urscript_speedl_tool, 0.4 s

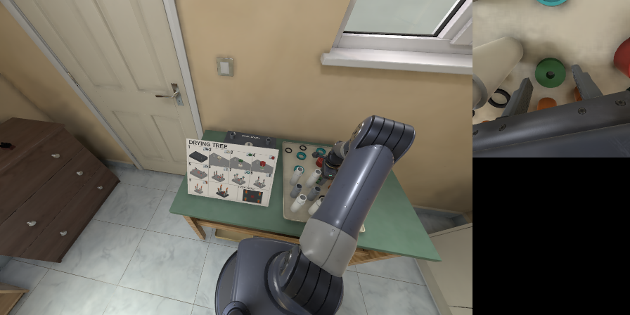R 462 735 459, 0 100 -1, 33 1 94, 62. Base. Head 10 51. Camera 769, 0 77 63, 100 0 0

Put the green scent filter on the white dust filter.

speedl(in_tool([0.001, -0.002, 0.024, 0.00, 0.00, 0.00]), a=5)
rq_move(110)
set_base([0.000, 0.000, 0.000])
set_head([0.00, 0.00])
